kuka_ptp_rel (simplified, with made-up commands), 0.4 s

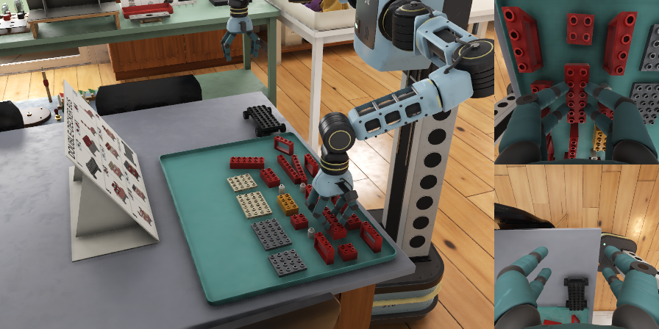R joints 64 60 -59 107 -100 101 30, 459 -281 921, 0 0 -100, -98 -21 0, 80, tips 19 -48 131, 19 48 131, -19 48 131, -19 -48 131. L joints 84 102 -106 105 -95 68 17, 324 524 801, 0 0 -100, 97 23 0, 18, tips 19 17 130, 19 -17 130, -19 -17 130, -19 17 130. Torso joints 653. Base. Camera 574 1417 1510, -6 -85 -52, -100 9 -3

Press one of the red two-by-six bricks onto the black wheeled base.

R: PTP_REL {A1 0.02, A2 -0.13, A3 -0.05, A4 -0.15, A5 -0.06, A6 0.02, A7 -0.03}
R: GRIP(80.1)
L: PTP_REL {A1 1.95, A2 0.62, A3 7.83, A4 9.89, A5 0.79, A6 9.96, A7 8.95}
L: GRIP(3.3)
L: SET_thumb({thumb_x 0.0, thumb_y 1.6, thumb_z 0.8})
L: SET_index({index_x 0.0, index_y -2.1, index_z 1.0})
L: SET_middle({middle_x 0.0, middle_y -1.7, middle_z 1.9})
L: SET_ring({ring_x 0.0, ring_y 1.6, ring_z 1.9})
